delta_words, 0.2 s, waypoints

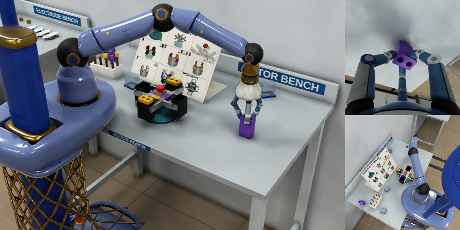R 264 865 1357, 1 100 1, 81 0 -59, 34, tips 0 -24 146, 21 12 146, -24 13 146. Base. Camera 943, 0 53 85, 100 1 0

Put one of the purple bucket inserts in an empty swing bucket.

R left 23 up 42 away 10 cw 8 close 14t500506498i490495496m509496497 B500500500
